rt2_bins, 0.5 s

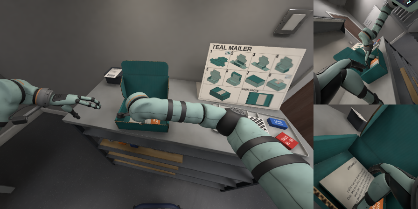R 530 56 855, 0 0 -100, 100 -9 0, 81, tips 12 -19 99, 18 93 101, 4 94 104. L 486 280 944, 10 -37 -93, -25 89 -38, 81, tips 13 10 103, 18 -90 104, 3 -90 105. Base. Head 0 31. Camera 211 2 1268, 70 0 -71, 0 -100 0

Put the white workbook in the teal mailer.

0 128 128 127 128 128 128 1 129 128 128 128 128 128 128 128 128 128 128 128 128 128 128 0 128 128 128 128 128 128 128 128 128 128 128 128 128 128
